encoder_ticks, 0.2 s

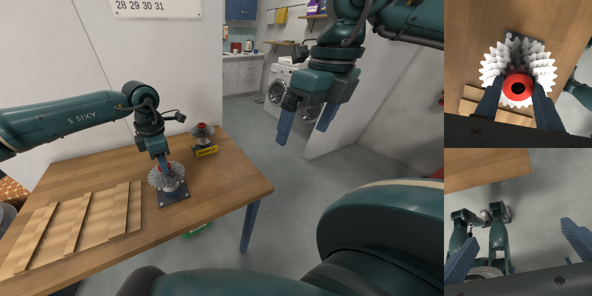R joints 0 113 35 125 -51 102 -133, 279 -309 299, 0 0 -100, 0 -100 0, 110. L joints 99 10 -92 79 -82 91 -17, 481 -12 145, 0 0 -100, -100 -7 0, 39. Torso joints 327. Base. Camera 107 -37 467, 71 -33 -62, -42 -91 0
2044,3336,2445,3468,1471,3205,529,110,3169,2157,997,2946,1120,3080,1859,39,327,0,0,2048

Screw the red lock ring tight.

2044,3336,2445,3468,1471,3205,529,110,3169,2157,997,2946,1120,3080,1856,77,327,0,0,2048
